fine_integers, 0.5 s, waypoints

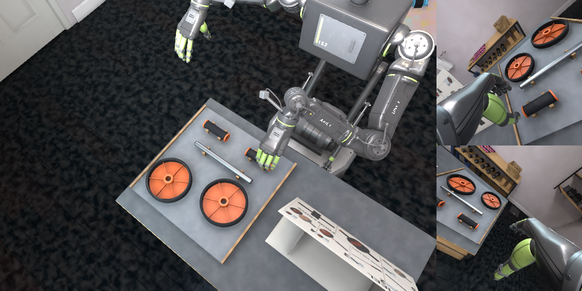R 398 -371 284, 0 0 -100, 100 0 0, 96, tips 15 -12 123, 21 106 124, 4 106 125, -13 107 122, -28 104 102. L 525 21 130, 7 4 -100, -100 0 -7, 55, tips 15 -13 124, 21 -83 126, 4 -84 125, -12 -84 122, -27 -86 109. Base. Camera 941 250 1156, -30 -34 -89, -62 78 -8
39816,-37076,28409,-22189,-22203,5,9600,1493,-1202,12307,2112,10563,12425,394,10632,12533,-1255,10667,12163,-2815,10435,10224,52472,2120,12985,-21699,21665,-269,5546,1522,-1260,12432,2095,-8260,12552,410,-8353,12542,-1243,-8375,12165,-2747,-8564,10934,0,0,0

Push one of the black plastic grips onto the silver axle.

39828,-37050,28401,-22185,-22202,16,9600,1492,-1200,12307,2112,10562,12425,393,10631,12533,-1256,10665,12164,-2816,10434,10224,51197,-3199,7641,-21111,21052,-568,5757,1522,-1060,12432,2095,-8360,12552,407,-8294,12540,-1246,-8344,12164,-2746,-8554,10938,-5,-20,-2
